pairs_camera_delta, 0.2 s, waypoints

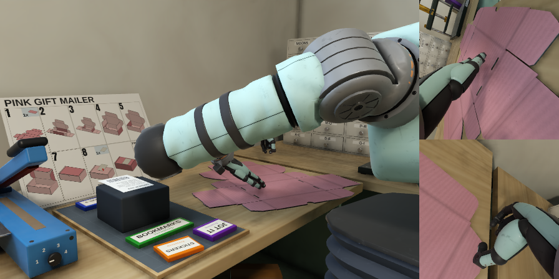R 214 53 1275, 4 100 0, -24 1 97, 21, tips 13 16 91, 14 63 92, 5 37 62. L 71 148 962, -12 90 41, -91 6 -40, 25, tips 47 -87 63, 22 -120 81, 3 -129 86. Base. Camera 1118, 1 -98 -17

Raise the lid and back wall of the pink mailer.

R: position x=-1 y=+0 z=+0 rotation rx=+0.1 ry=+0.0 rz=+0.0 grip=+1 thumb thumb_x=+1 thumb_y=-1 thumb_z=+0 index index_x=+0 index_y=+0 index_z=+0 middle middle_x=+0 middle_y=-1 middle_z=+0 | L: position x=+0 y=+3 z=+0 index index_x=+0 index_y=+0 index_z=+0 middle middle_x=+0 middle_y=+0 middle_z=+0 | base forward=+0 left=+0 turn_left=+0.0
